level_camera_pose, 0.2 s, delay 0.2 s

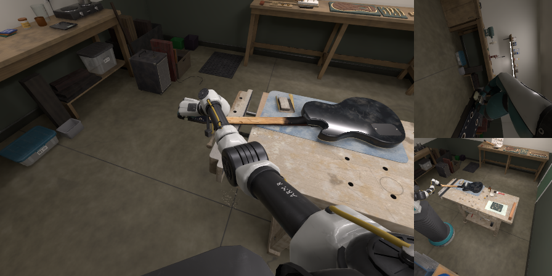R -101 587 677, -21 75 63, -97 -25 -3, 8, tips 15 31 124, 15 63 125, 7 45 64, -10 42 57, -22 41 51. Base. Head -18 48. Camera 661, 0 74 67, 100 0 0
R475647419479575563403475497008t500500500i500500500m500500500r500500500l500500500 B500500500 E500500

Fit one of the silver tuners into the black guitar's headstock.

R475647419479575563403475497014t500495500i500503500r500500499
